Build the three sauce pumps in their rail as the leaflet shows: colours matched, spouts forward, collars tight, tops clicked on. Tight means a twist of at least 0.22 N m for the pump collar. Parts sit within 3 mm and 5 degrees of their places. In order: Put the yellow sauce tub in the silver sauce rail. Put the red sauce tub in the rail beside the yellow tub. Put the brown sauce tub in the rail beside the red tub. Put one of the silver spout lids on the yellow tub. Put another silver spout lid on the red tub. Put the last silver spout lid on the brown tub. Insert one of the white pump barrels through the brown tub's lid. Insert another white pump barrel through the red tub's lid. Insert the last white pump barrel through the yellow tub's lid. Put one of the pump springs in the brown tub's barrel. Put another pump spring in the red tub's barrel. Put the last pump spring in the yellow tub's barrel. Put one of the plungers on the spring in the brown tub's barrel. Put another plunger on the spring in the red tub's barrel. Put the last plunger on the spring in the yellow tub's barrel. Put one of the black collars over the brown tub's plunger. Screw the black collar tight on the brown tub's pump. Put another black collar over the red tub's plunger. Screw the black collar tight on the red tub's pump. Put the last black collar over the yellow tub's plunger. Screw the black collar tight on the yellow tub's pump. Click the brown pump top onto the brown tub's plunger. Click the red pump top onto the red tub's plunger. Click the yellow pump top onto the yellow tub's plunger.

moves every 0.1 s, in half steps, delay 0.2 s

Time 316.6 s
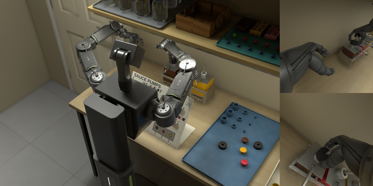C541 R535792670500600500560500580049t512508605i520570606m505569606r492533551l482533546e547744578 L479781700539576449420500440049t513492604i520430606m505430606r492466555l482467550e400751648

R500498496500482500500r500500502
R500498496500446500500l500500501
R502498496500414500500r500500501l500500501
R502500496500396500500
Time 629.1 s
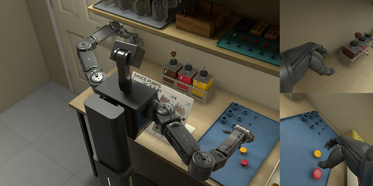C541 R609815509500600501564499577050t513508604i520570605m505571605r492534556l482533550e542760441 L479781700539577449420500440049t513492604i520430606m505430606r492466555l482467550e400751649

R510558454500506500500
R506558478
R502548492
R499530498
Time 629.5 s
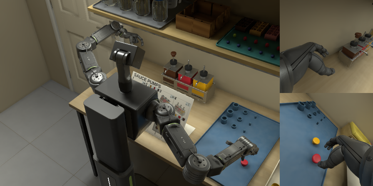C541 R611823498500600500568500573050t513508604i520570605m505571605r492534556l482533550e537761439 L479781700539577449420500440049t513492604i520430606m505430606r492466555l482467550e400751649

hold
hold
hold
hold
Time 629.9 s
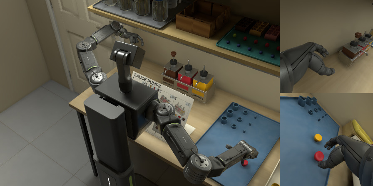C541 R611828497500600500568500573050t513508604i520570605m505571605r492534556l482533550e538762440 L479781700539577449420500440049t513492604i520430606m505430606r492466555l482467550e400751649

hold
hold
R498498501
hold
hold
R497500499
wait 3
R499506498
R499514498
R501524497
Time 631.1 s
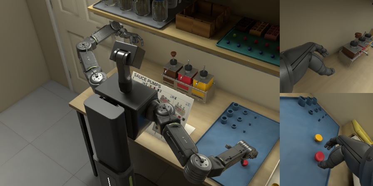C541 R611828498500600500568500573050t513508604i520570605m505571605r492534556l482533550e538762440 L479781700539577449420500440049t513492604i520430606m505430606r492466555l482467550e400751649

R500528496e506510503
R498526497e506510503
R499520498e504510502
R499512498
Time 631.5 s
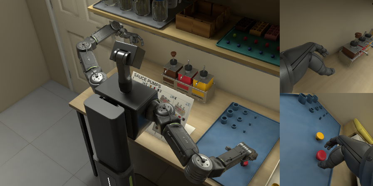C541 R611832497500600500568500573050t513508604i520570605m505571605r492534556l482533550e539762440 L479781700539577449420500440049t513492604i520430606m505430606r492466555l482467550e400751649

hold
hold
hold
Rt500503500i500497500m501497500
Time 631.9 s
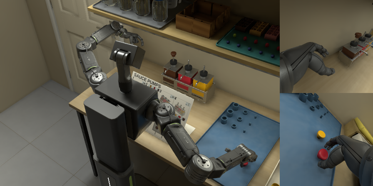C541 R611834497500600500568500573050t513508604i520570605m505571605r492534556l482533550e539764440 L479781700539577449420500440049t513492604i520430606m505430606r492466555l482467550e400751649

Rt500505500i500495500m501495500
Rt500505500i500495500m500495500
Rt500505500i500495500m500495500
Rt500504500i500495500m500495500
Rt500504500i500495500m500495500
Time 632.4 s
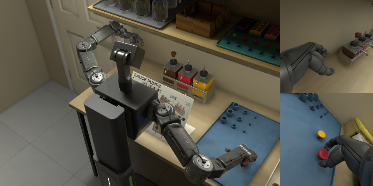C541 R611834497500600500568500573041t513513604i520565605m505566605r492534556l482533550e539764440 L479781700539577449420500440049t513492604i520430606m505430606r492466555l482467550e400751649

Rt500504500i500495500m500495500
Rt500504500i500495500m500495500
Rt500499500i500499500m500495500
Rm500497500
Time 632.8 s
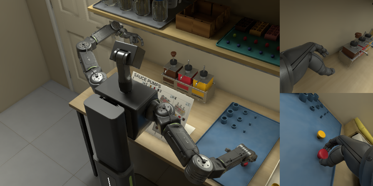C541 R611834497500600500568500573031t513517605i520560606m505560605r492534556l482533550e539764440 L479781700539577449420500440049t513492604i520430606m505430606r492466555l482467550e400751649

Rt500508499i500496499m500498499r500500499
Rt501516497i499493498m500496498r500500497l500500498
Rt501513498i499495499m500497499l501500498
Rt501512498i499494499m500495499
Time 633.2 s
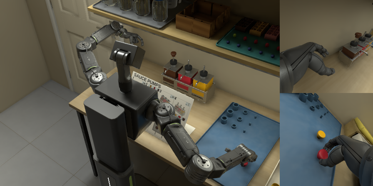C541 R611834497500600500568500573029t513517605i520559605m505558605r492534555l482533550e539764440 L479781700539577449420500440049t513492604i520430606m505430606r492466555l482467550e400751649

Rt501513497i499493498m500495498r500500498l501501498
R497488499t501514497i499491498m500493498r500500498l500500498
R497470499r500500498l500500498
R495446507500498500500t501515497r500500498l500500498
R492426521500496500500r500500498
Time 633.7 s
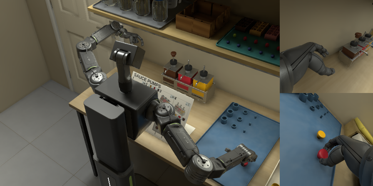C541 R611834497500600500568500573028t513518604i520559605m506558605r492534552l483533547e539764440 L479781700539577449420500440049t513492604i520430606m505430606r492466555l482467550e400751649

R487422545500492500500t501516496m499493497r500500498l500501498
R483430570500488500500t502518496i499490498m499492497r500501498e521492508
R482442592500484500500t502519495
R481450602500484500500r499501499l500501499
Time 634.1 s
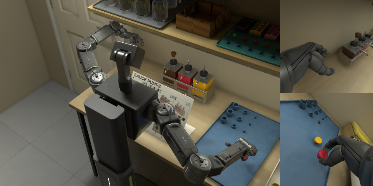C541 R610824501500600500567500574027t513518605i520559605m505557605r492534549l483533544e538761440 L479781700539577449420500440049t513492604i520430606m505430606r492466555l482467550e400751649

R477454604501482502500r499501499
R476456605503482501500
R474458606503482501500
R475458607502484499500
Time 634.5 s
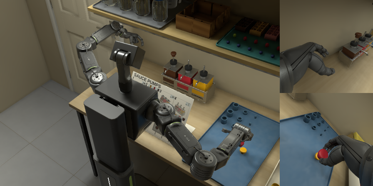C541 R607814517500600499560500580027t513518605i520558606m505557605r492535548l482535543e545760443 L479781700539577449420500440049t513492604i520430606m505430606r492466555l482467550e400752649

R475458607500484500500
R474460606500484500500
R475458603500482500500
R475456600502482499500
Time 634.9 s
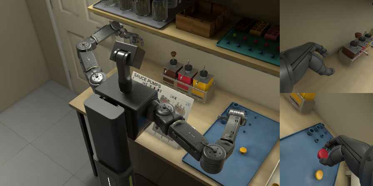C541 R603807535500600500552500586027t513519604i520558606m505557605r491535547l482535543e556759450 L479781700539577449420500440049t513492604i520430606m505430606r492466555l482467550e400752649

R475456600502484499500
R475456600502484499500
R472456602502484499500
R466458604501484502500i498489497r500501499
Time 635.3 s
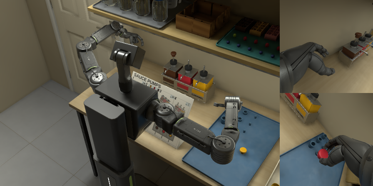C541 R600800553500600500543500590027t513519604i521558606m505557605r491535547l482535543e568758460 L479781700539577449420500440049t513492604i520430606m505430606r492466555l482467550e400752649

R458460603501484502500
R454464599500486500500e546484591
R451464598502486499500e540478592
R451464598502486499500
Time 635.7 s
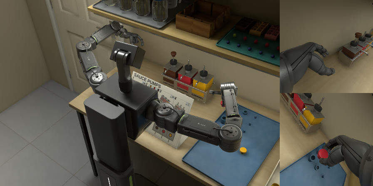C541 R594794570500600499534501594027t513519604i520558605m505557605r491536547l482535543e578756474 L479781700539577449420500440049t513492604i520430606m505430606r492466555l482467550e400751649

R450464601502486499500
R450462601502486499500
R451462603502488499500
R451460603502486499500
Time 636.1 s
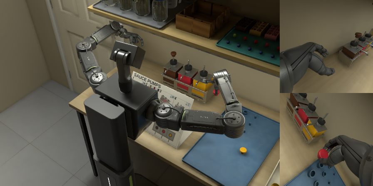C541 R586788587500600500526500597027t513519604i520558605m505557605r491536547l482535543e584753490 L479781700539577449420500440049t513492604i520430606m505430606r492466555l482467550e400752648

R450460601502486499500
R451460598503486501500e497470606
R450462597503488501500
R450468597502490499500
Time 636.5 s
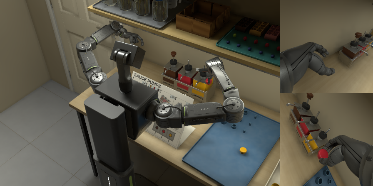C541 R578781605500600499518501598027t513519604i520558605m505557605r491536547l482535543e587749509 L479781700539577449420500440049t513492604i520430606m505430606r492466555l482467550e400752648

R449472599502492499500
R450476601502492499500
R451476603
R451478603502494499500
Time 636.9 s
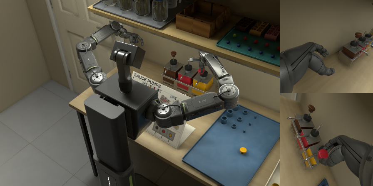C541 R570776622500600500512500599027t513519604i520558605m505557605r491536547l482535543e585744527 L479781700539577449420500440049t513492604i520430606m505430606r492466555l482467550e400752648

R454482599502494499500e451486603
R459490591503494501500e450490592
R468496576503496501500
R481500558
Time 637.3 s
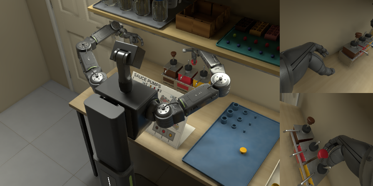C541 R562772640500600499508501600027t513519604i520558605m505557605r491536547l482535543e578742545 L479781700539577449420500440049t513492604i520430606m505430606r492466555l482467550e400752648

R489500537502498499500
hold
hold
hold
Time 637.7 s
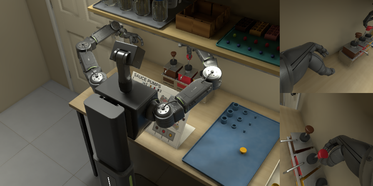C541 R557772652500600499506501600027t513519604i520558605m505557605r491536547l482535543e571741556 L479781700539577449420500440049t513492604i520430606m505430606r492466555l482467550e400752648

hold
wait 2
R501498495
hold
hold
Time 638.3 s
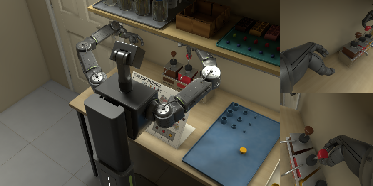C541 R557772653500600500506500600027t513519604i520558605m505557605r491536547l482535543e571741556 L479781700539576448420500440049t513492604i520430606m505430606r492466555l482467550e400752648

hold
hold
R502500496500500504500
R502502496501500509500
R504506495500500512500
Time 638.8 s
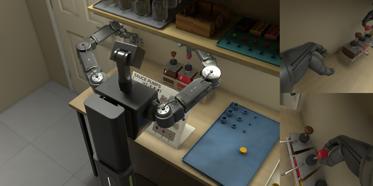C541 R557772652500600500506500600027t513519604i520558605m505557605r491536547l482535543e571741556 L479781700539576449420500440049t513492604i520430606m505430606r492466555l482467550e400752648

R504506495499500510500
R503508494500500507500
R501508495
R500508496
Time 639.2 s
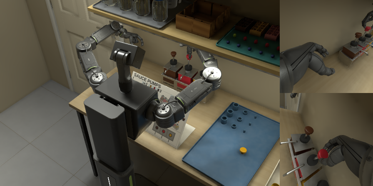C541 R558773652494600500506501600027t513519604i520558605m505557605r491536547l482535543e571743556 L479781700539577449420500440049t513492604i520430606m505430606r492466555l482467550e400752648

R500506496
R500506496
R502506496
R502508496
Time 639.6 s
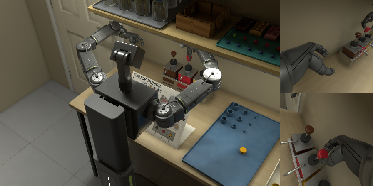C541 R558774652493600500506501600027t513519604i520558605m505557605r491536547l482535543e572744556 L479781700539576449420500440049t513492604i520430606m505430606r492466555l482467550e400752648

R501508497
R500508496
R500506496
R500506496
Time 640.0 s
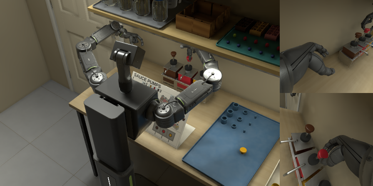C541 R558776652493600500506501600027t513519604i520558605m505557605r491536547l482535543e572744555 L479781700539576449420500440049t513492604i520430606m505430606r492466555l482467550e400752648

R500508496
R498508497
R498510497
R501498497
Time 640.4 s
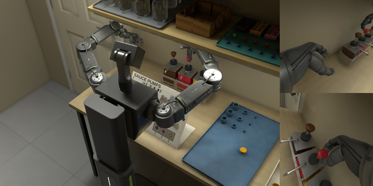C541 R558777652493600500506501600027t513519604i520558605m505557605r491536547l482535543e572745555 L479781700539576449420500440049t513492604i520430606m505430606r492466555l482467550e400752648

hold
Rt501518495i498488497m501493498
hold
hold
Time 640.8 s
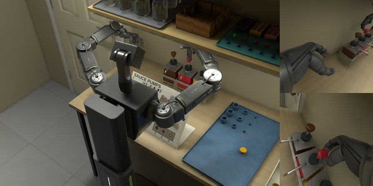C541 R558777652493600500506501600027t513519604i520558605m505557605r491536547l482535543e572745555 L479781700539576448420500440049t513492604i520430606m505430606r492466555l482467550e400752648

hold
R498498497
R498496497
R497492495
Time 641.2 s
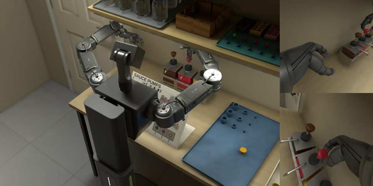C541 R558777652493600500506501600027t512519604i520558605m505557605r491536547l482535543e572745555 L479781700539576449420500440049t513492604i520430606m505430606r492466555l482467550e400752648

R499488494
R498488492
R499488494
hold
hold
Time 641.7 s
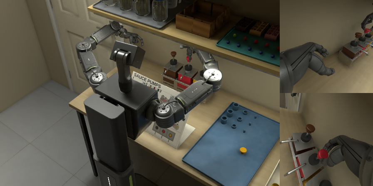C541 R557776652493600500506501600027t512519604i520558605m505558605r491536547l482535543e572745555 L479781700539576448420500440049t513492604i520430606m505430606r492466555l482467550e400752648

R500496496t503518495
R500496496
R500494496
hold
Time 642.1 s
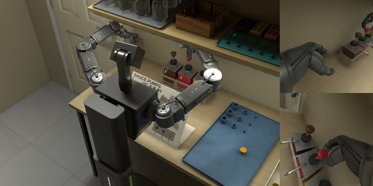C541 R557775652493600500506501600027t512519604i520558605m505558605r491536547l482535543e572744555 L479781700539576448420500440049t513492604i520430606m505430606r492466555l482467550e400752648

R501496497
R501496497
R500496496
hold
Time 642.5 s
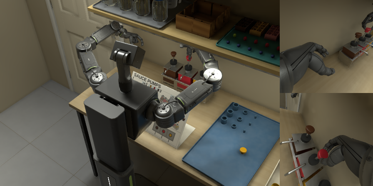C541 R557774652493600500506501600027t513519604i520558606m505557605r491536547l482535543e572744555 L479781700539576449420500440049t513492604i520430606m505430606r492466555l482467550e400752648

R500496496
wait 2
R500496496
hold
R500494496
hold
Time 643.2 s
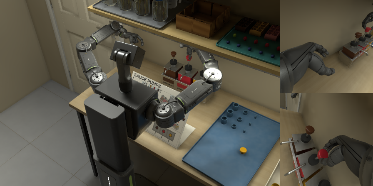C541 R557774652493600500506501600027t513519604i520558606m505557605r491536547l482535543e572744555 L479781700539576448420500440049t513492604i520430606m505430606r492466555l482467550e400752648

R498496497
R500498496
hold
hold
hold
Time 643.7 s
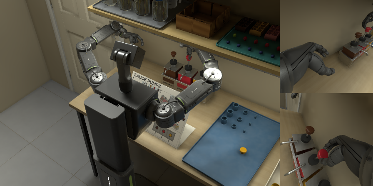C541 R557774652493600500506501600027t513519604i520558606m505557605r491536547l482535543e572744555 L479781700539576448420500440049t513492604i520430606m505430606r492466555l482467550e400752648

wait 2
R498500497
R499502498
R499506498
R501510497
R501512497
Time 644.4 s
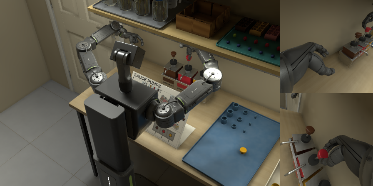C541 R557774652493600500506501600027t513519604i520558606m505557605r491536547l482535543e572744555 L479781700539576449420500440049t513492604i520430606m505430606r492466555l482467550e400752648

R501510497
R500508496
R500506496
hold
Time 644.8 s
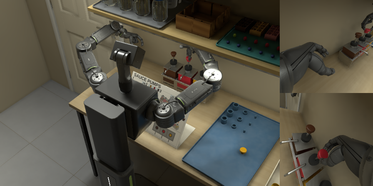C541 R557776652493600500506501600027t513519604i520558606m505557605r491536547l482535543e572745555 L479781700539576448420500440049t513492604i520430606m505430606r492466555l482467550e400752648

hold
hold
Rt503515497i498489497m500494498
Rt501506499i499496499m500497499
Rt499500500i500501500m500501500
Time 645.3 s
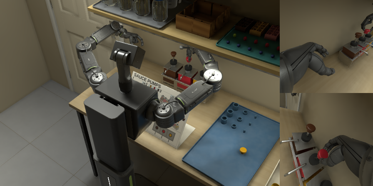C541 R557777652493600500506501600027t513519604i520558606m505557605r491536547l482535543e572745555 L479781700539576448420500440049t513492604i520430606m505430606r492466555l482467550e400752648

Rt499499500
Rt500499500i500502500m500502500
Rt500498500i500502500m500503500
Rt500496500i500505500m500506500
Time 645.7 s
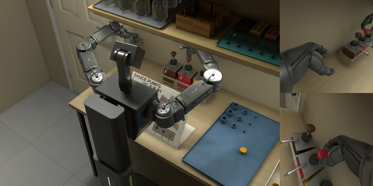C541 R557777652493600500506501600030t513517605i520560606m505559606r491536547l482535543e572745555 L479781700539576449420500440049t513492604i520430606m505430606r492466555l482467550e400752648

Rt500491500i500510500m500511500r500500501l500498502
Rt500493500r500498505l500499505
Rr500499504l500499504
Rr500499506
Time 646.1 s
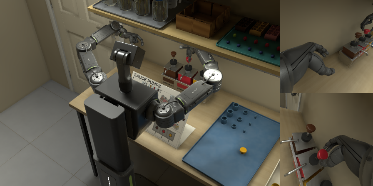C541 R557777652493600500506501600040t513513605i520565606m505565606r491536547l482534543e572745555 L479781700539576449420500440049t513492604i520430606m505430606r492466555l482467550e400752648

Rr500499504l500500501
Rl500500501
Rl500500501
Rr500500501l500500501
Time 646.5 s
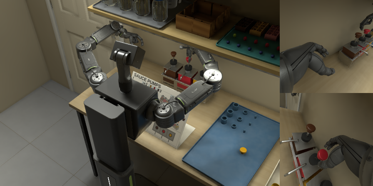C541 R557777652493600500506501600050t513508605i520571606m505571606r492534554l482533547e572745555 L479781700539576449420500440049t513492604i520430606m505430606r492466555l482467550e400752648

Rl500500501
Rl501500501
Rl501500501
hold
R500496496l500500501
R501490497
R501484497499500498500
R501480497499500491500
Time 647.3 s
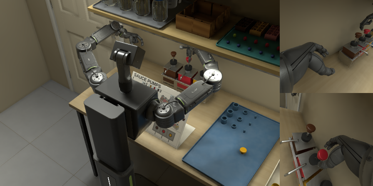C541 R557776652493600500506501600050t513508605i520571606m505571606r492534555l482533550e572745555 L479781700539576449420500440049t513492604i520430606m505430606r492466555l482467550e400752648

R504480491501500486500
R513486479
R528492461501504495500
R544498437
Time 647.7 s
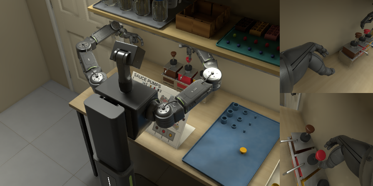C541 R558774652499600500506501600050t513508605i520571606m505571606r492534555l482533550e572743556 L479781700539576448420500440049t513492604i520430606m505430606r492466555l482467550e400752648

R554500418500506500500
R555502403500506500500e545504411
R551504396498508501500e542504406
R545504395498508501500e536506403
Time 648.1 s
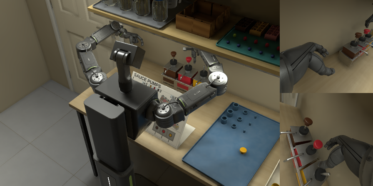C541 R565773642500600500508500600050t513508605i520571606m505571606r492534555l482533550e577744547 L479781700539576448420500440049t513492604i520430606m505430606r492466555l482467550e400752648

R544506393498508501500e531510403
R544506393498508501500e525512400
R547510394498508501500e519514398
R546520397498508501500
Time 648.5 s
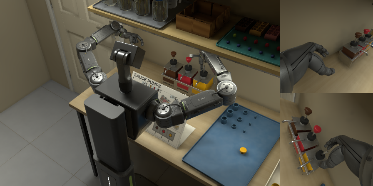C541 R573774624500600501513499599050t513508605i520571606m505571606r492534555l482533550e584745530 L479781700539576448420500440049t513492604i520430606m505430606r492466555l482467550e400752648

R547530398498508501500
R546540404498510501500
R545546406498512501500
R543548408498512501500
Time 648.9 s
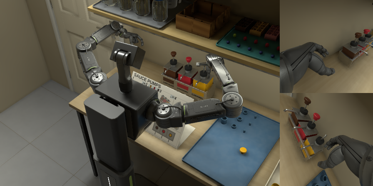C541 R581778608500600501518499598050t513508605i520571606m505571606r492534555l482533550e587748513 L479781700539576448420500440049t513492604i520430606m505430606r492466555l482467550e400752648

R543548408498512501500
R543548408498512501500
R544546409498512501500
R544546409500512500500
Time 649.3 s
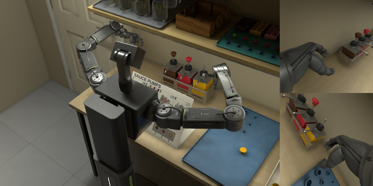C541 R588786592500600500525500597050t513508605i520571606m505571606r492534555l482533550e586753497 L479781700539576448420500440049t513492604i520430606m505430606r492466555l482467550e400752648

R545548406499512498500
R545548406499512498500
R545550406498512501500
R540550407498512501500
